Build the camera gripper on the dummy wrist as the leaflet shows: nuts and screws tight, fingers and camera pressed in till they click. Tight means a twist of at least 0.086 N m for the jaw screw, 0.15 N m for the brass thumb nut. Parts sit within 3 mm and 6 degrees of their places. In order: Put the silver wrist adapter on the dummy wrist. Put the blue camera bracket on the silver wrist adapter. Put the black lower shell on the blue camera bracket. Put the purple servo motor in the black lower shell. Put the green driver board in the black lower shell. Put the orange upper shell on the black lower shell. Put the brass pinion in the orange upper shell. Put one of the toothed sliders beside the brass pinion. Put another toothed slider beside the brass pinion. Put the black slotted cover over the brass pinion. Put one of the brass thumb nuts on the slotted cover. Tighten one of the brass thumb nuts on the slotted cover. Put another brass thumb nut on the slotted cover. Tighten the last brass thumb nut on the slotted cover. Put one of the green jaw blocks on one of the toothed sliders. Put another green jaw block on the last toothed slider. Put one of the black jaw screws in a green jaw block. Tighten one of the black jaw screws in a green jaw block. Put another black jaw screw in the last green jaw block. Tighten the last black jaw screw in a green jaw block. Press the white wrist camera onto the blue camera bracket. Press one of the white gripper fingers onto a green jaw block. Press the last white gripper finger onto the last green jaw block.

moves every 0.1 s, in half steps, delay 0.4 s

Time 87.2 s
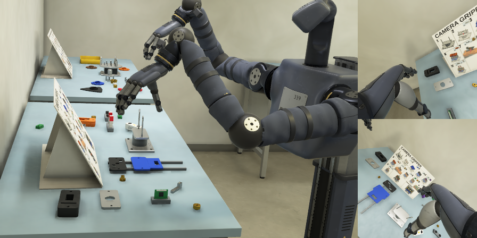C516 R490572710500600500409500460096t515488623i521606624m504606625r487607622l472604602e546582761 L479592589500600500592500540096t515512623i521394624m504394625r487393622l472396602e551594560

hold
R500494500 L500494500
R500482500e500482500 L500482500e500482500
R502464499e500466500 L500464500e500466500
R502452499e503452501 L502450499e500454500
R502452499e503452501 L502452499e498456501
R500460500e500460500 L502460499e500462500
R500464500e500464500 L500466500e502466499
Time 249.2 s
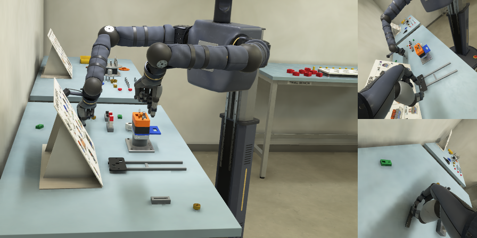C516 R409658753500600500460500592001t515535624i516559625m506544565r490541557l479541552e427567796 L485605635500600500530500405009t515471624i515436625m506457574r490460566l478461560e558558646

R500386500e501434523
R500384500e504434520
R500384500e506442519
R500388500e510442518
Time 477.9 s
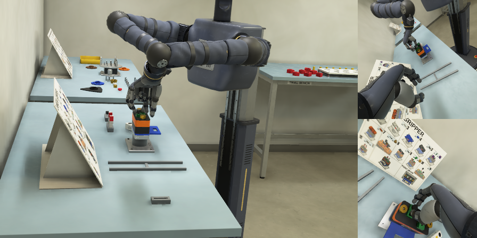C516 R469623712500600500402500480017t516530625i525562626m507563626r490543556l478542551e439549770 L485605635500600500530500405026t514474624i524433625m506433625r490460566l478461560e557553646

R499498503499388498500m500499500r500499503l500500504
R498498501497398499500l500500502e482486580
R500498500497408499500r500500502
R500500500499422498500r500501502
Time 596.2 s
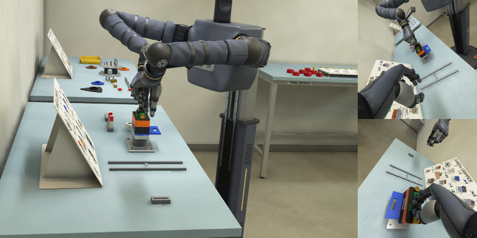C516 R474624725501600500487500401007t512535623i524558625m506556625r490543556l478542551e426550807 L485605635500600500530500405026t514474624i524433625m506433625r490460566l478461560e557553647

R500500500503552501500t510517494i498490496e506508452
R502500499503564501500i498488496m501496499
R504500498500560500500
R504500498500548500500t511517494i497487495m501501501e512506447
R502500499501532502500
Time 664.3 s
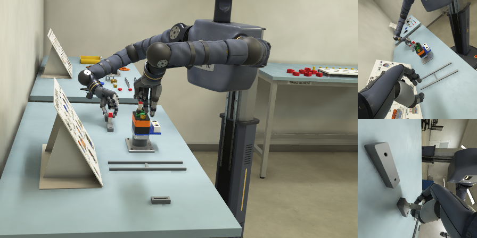C516 R434650778516563424598499520004t517533625i516560626m507544566r490542559l479541553e448593865 L485605635500600500530500405026t514474624i524433625m506433625r490460566l478461560e557553647

Rt500496500i500504500
Rt500493500i500507500m500500502r500500502l500500501
Rt499495500i499505500m500498504r500498503l500498503
Rm500499504r500498504
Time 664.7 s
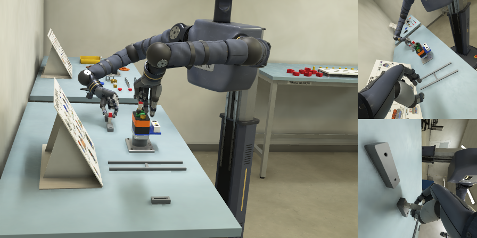C516 R434650778516563424598499520006t517532625i516562626m507544566r490542559l479541553e448593865 L485605635500600500530500405026t514474624i524433625m506433625r490460566l478461560e557553647

Rm500499504r500498504l501499503
Rl501499502
Rm500500502r500500502l500500502
Rm499500502r500500502l500500502
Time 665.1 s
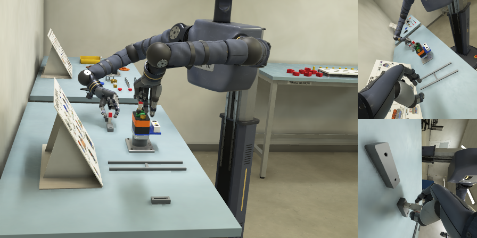C516 R434650778516563424598499520015t516526625i515568626m507543569r490541561l478540555e448593865 L485605635500600500530500405026t514474624i524433625m506433625r490460566l478461560e557553647

hold
Rm500501502
hold
Rr500501501
hold
R500498500510500502500
R501496497527500506500
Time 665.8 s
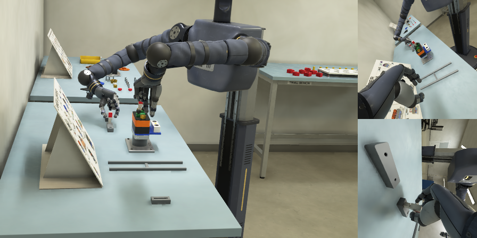C516 R434650778516563424598499520016t516525625i515569626m506543573r490540566l479539559e448593865 L485605635500600500530500405026t514474624i524433625m506433625r490460566l478461560e557553647

R501494493541500509500
R502496490547500508500
R503496492550498509500
R503496492551498508500
R501496493552500510500
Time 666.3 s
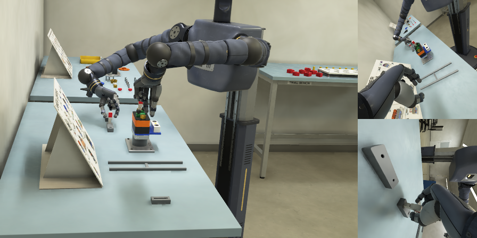C516 R434650778515570430598500520016t516525625i515569626m507543574r490540566l479539559e447593864 L485604635500600500530500405026t514474624i524433625m506433625r490460566l478461560e557553647

R501496491550500511500
R502498490548500510500
R502498490544500507500
R501498493533500506500
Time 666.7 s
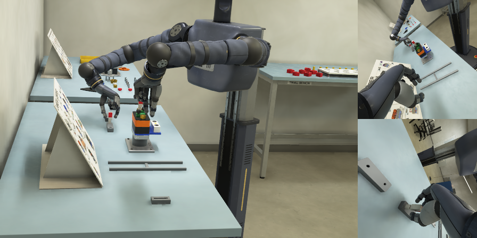C516 R435650777509591459598499521016t516525625i515569626m507543574r490540566l479539559e442594856 L485605635500600500530500405026t514474624i524433625m506433625r490460566l478461560e557553647

hold
hold
R501500502500500500500
hold
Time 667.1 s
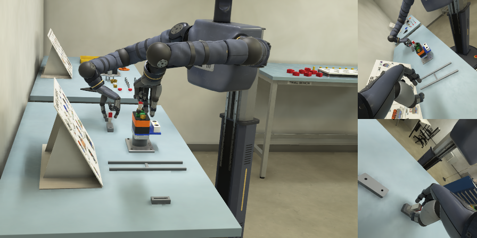C516 R435650777502600493598499521016t516525625i515569626m507543574r490540566l479539559e437597844 L485605635500600500530500405026t514474624i524433625m506433625r490460566l478461560e557553647

hold
hold
hold
R503500501500504500500t499506500i500494500
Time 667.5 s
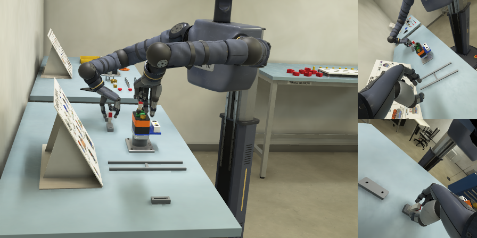C516 R435650777501600500598500521016t516525625i515569626m507543574r490540566l479539559e436598841 L485604635500600500530500405026t514474624i524433625m506433625r490460566l478461560e557553647

R503502501501506502500t499507500i500493500
R502502499i501493499
R501500497500502500500t500506499i501492499
R500500500t500506500
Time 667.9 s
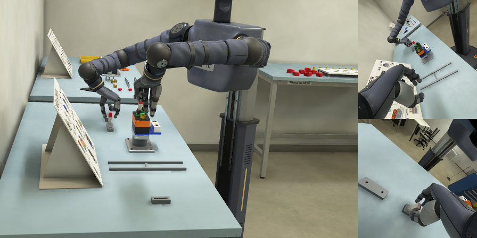C516 R435650777501600500598499521016t516525625i515569626m507543574r490540566l479539559e436598841 L485605635500600500530500405026t514474624i524433625m506433625r490460566l478461560e557553647

R500500500t501502499i500499500
Rt501507498i501495498m500500499r500500499
Rt502512496i502489496m500500497r500500497l501500498
Rt501515495i502486495
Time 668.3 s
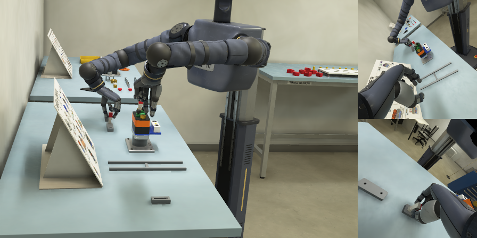C516 R435650776500600500598500518005t515532625i516561625m507544574r490540566l479539559e436598841 L485605635500600500530500405026t514474624i524433625m506433625r490460566l478461560e557553647

Rm500500497r500500497l501500497
Ri502486495m500500497r500500497
R500494500m500500497r500500497l501500497
R500488500m500500497r500500497
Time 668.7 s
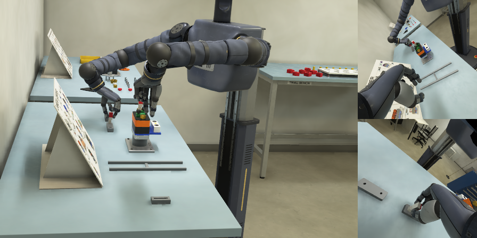C516 R435650777500600500598500518003t515533624i516560625m507544573r490540565l479539559e436598841 L485605635500600500530500405026t514474624i524433625m506433625r490460566l478461560e557553647

R500484500e494488502
R501482502m500500497r500500497l500500498
R500480500
R500478500e494484502
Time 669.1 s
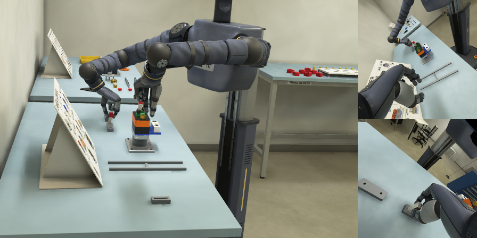C516 R435650776500600500598500518003t515534624i516560625m507544569r490540562l479539556e436598841 L485605635500600500530500405026t514474624i524433625m506433625r490460566l478461560e557553647

R500486500m500500497r500501498l500501499
hold
R501500502
Rm500501499r499501499l500501499
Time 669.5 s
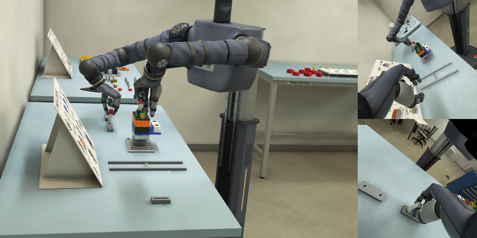C516 R435646776500600500598500518003t515534624i516560625m507544566r490540559l479539553e435596842 L485605635500600500530500405026t514474624i524433625m506433625r490460566l478461560e557553647

hold
hold
R500486500r500502499l500501500
R500472500
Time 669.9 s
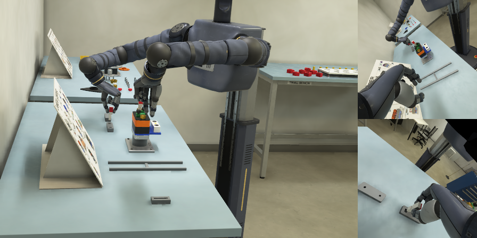C516 R435644777500600500598500518003t515534624i516560625m507544563r491541557l479540552e435594842 L485605635500600500530500405026t514474624i524433625m506433625r490460566l478461560e557553647

R500464500e492478501
R500456500e489466505
R499432498e486454502
R500406500e484442503
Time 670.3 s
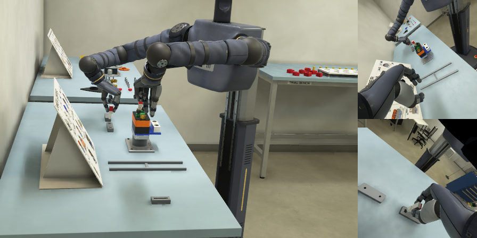C516 R435642777500600500598500518003t515534624i516560625m507545563r490542556l478541551e435594842 L485605635500600500530500405026t514474624i524433625m506433625r490460566l478461560e557553647

R502388499e483432501
R504380498500502500500e485428500
R506386489502516499500e489442494
R514402477501532497500e494460496
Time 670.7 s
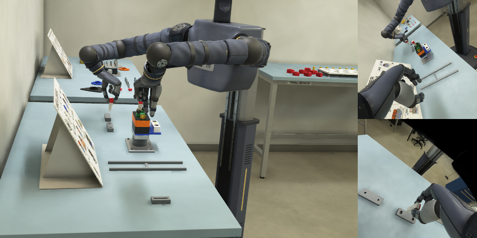C516 R435630777500600500598500518003t515534624i516560625m507545563r490543556l478542551e433587842 L485604635500600500530500405026t514474624i524433625m506433625r490460566l478461560e557553647

R522436465501550497500
R526470459501562497500
R529490455501568497500
R528498453499568498500
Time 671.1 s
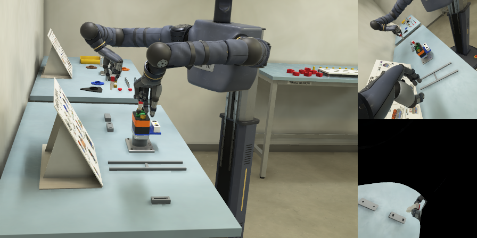C516 R436606775500600500600500510003t515534624i516560625m507545563r490543556l478542551e429573842 L485604635500600500530500405026t514474624i524433625m506433625r490460566l478461560e557553647

R530500452500568500500
R530502452500568500500
R528502453497568499500
R528502453497568499500
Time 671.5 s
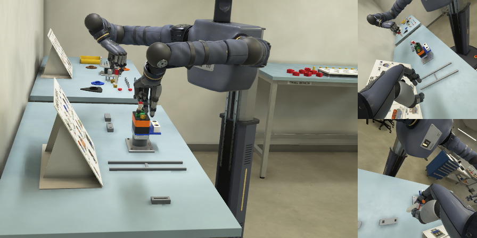C516 R442599766501600501594499465003t515534624i516560625m507545563r490543556l478542551e430570844 L485605635500600500530500405026t514474624i524433625m506433625r490460566l478461560e557553647

R529502455497568499500
R530502454497568499500
R530500452498568501500
R530500452496568502500
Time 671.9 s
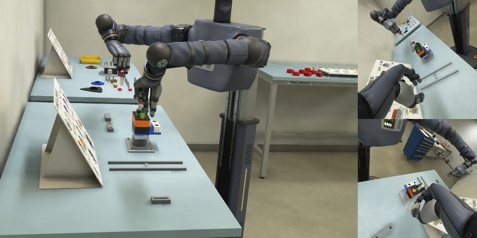C516 R448599756502600501566499425003t515534624i516560625m507545563r490543556l478542551e431570848 L485605635500600500530500405026t514474624i524433625m506433625r490460566l478461560e557553647

R530500452496568502500
R530500454498568501500
R530500454498568501500
R530500452498570501500e475484391
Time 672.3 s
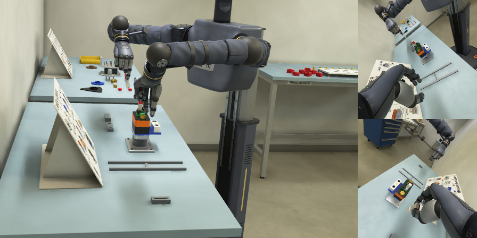C516 R454599746502600499522499402003t515534624i516560625m507545563r490543556l478542551e431568847 L485604635500600500530500405026t514474624i524433625m506433625r490460566l478461560e557553647

R529500451498570501500
R532500452499568503500e493468357
R532500452501568502500e507466349
R530498452501568502500e523458351
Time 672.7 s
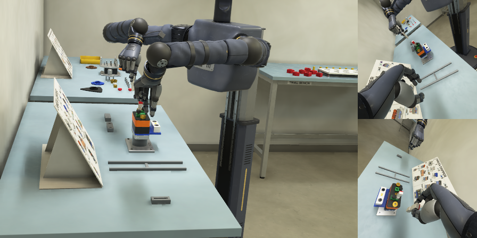C516 R461599737501600497472497404003t515534624i516560625m507545563r490543556l478542551e426567833 L485604635500600500530500405026t514474624i524433625m506433625r490460566l478461560e557553647

R532500454501568502500e538438360
R530504454502568504500e553420371
R530518454502568504500e561422384
R528536458501562502500e566440400
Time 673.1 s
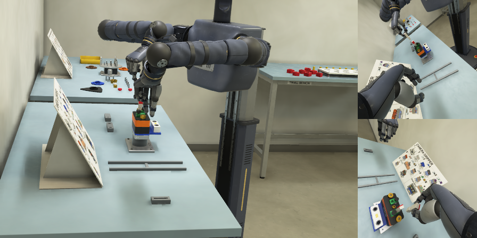C516 R467599726498600496429496429003t515534624i516560625m507545563r490543556l478542551e425561804 L485604635500600500530500405026t514474624i524433625m506433625r490460566l478461560e557553647

R517556473500540500500e549462436
R505568491e531482465
R499556503e514500483
R499536503500500500500e501506493
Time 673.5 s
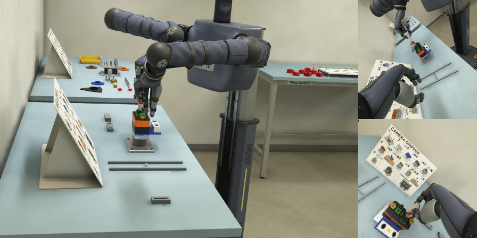C516 R474602717495600499404495471003t515534624i516560625m507545563r490543556l478542551e436547777 L485605635500600500530500405026t514474624i524433625m506433625r490460566l478461560e557553647

R501516502
R502506499
R502500499
hold
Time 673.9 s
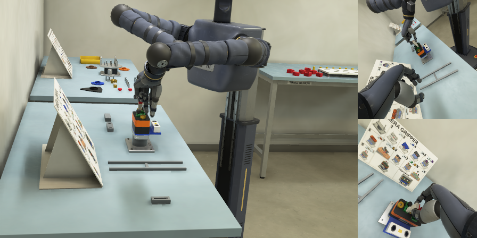C516 R475614715495600499402495483003t515534624i516560625m507545563r490543556l478542551e444542767 L485605635500600500530500405026t514474624i524433625m506433625r490460566l478461560e557553647

hold
Rt502513496i503485494
hold
hold
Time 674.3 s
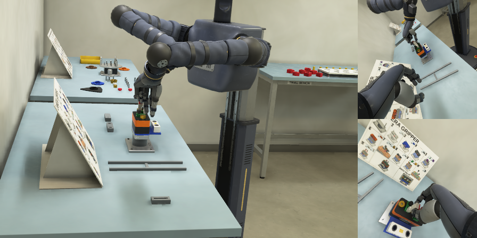C516 R475616714495600500402495483003t515534624i516560625m507545563r490543556l478542551e444543766 L485605635500600500530500405026t514474624i524433625m506433625r490460566l478461560e557553647

hold
hold
hold
hold
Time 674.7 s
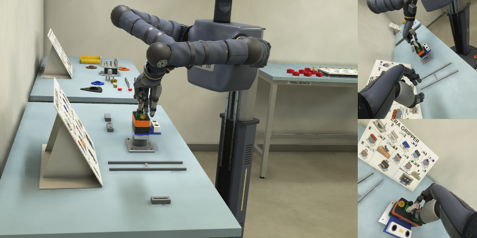C516 R475616715495600500402495483003t515534624i517559625m507545563r490543556l478542551e444543766 L485605635500600500530500405026t514474624i524433625m506433625r490460566l478461560e557553647

R496492502496504495500
R493486503492506492500
R494490502493504494500
hold
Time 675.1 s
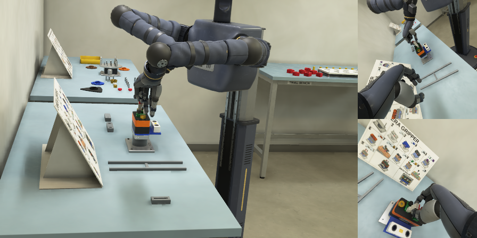C516 R475616715495600500402495483003t515534624i517559625m507545563r490543556l478542551e444543766 L485605635500600500530500405026t514474624i524433625m506433625r490460566l478461560e557553647

R500498500
hold
hold
hold
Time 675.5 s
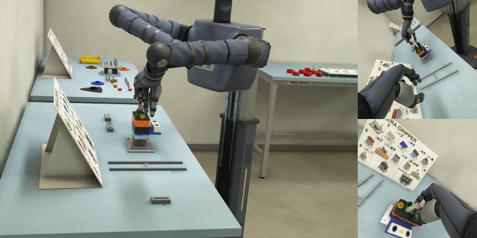C516 R474614715499600496401498486003t515534624i517559625m507545563r490543556l478542551e442543769 L485605635500600500530500405026t514474624i524433625m506433625r490460566l478461560e557553647

hold
R494504501504502498500
R488506498505506496500
R491508499
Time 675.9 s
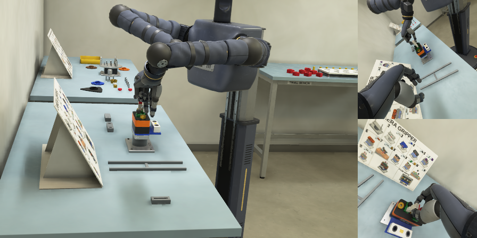C516 R474614715499600496401498486003t515534624i517559625m507545563r490543556l478542551e442543769 L485605635500600500530500405026t514474624i524433625m506433625r490460566l478461560e557553647

R496506500
R498506501
R501506502t503514496
R501506502
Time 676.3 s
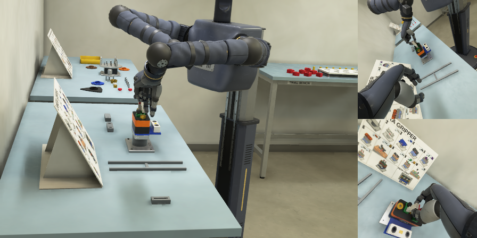C516 R473614715500600498401500488003t515534624i517559625m507545563r490543556l478542551e441543770 L485605635500600500530500405026t514474624i524433625m506433625r490460566l478461560e557553647

R500506500
Ri501487495
hold
hold
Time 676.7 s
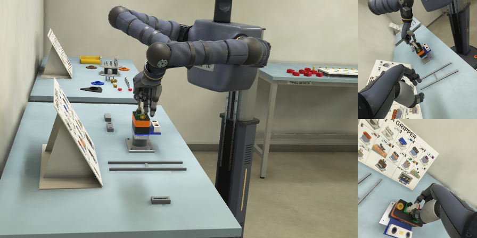C516 R473616715500600498401500489004t515533624i517559625m507545563r490543556l478542551e441544770 L485605635500600500530500405026t514474624i524433625m506433625r490460566l478461560e557553647

hold
hold
R500504500
R500506500500498500500
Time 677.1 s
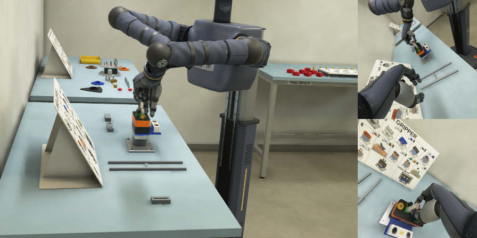C516 R473616715500600498401500489004t515533625i516559625m507545563r490543556l478542551e441545770 L485605635500600500530500405026t514474624i524433625m506433625r490460566l478461560e557553647

R501508502
R499506503
R498506501
R500506500
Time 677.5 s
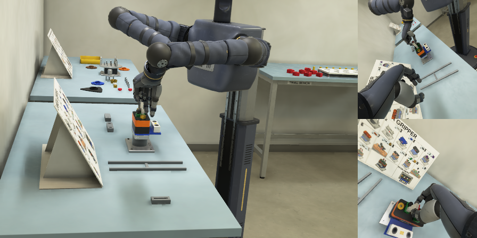C516 R473617715500600498401500488004t515533625i516559625m507545563r490543556l478542551e441545770 L485605635500600500530500405026t514474624i524433625m506433625r490460566l478461560e557553647

R500506500
hold
hold
hold
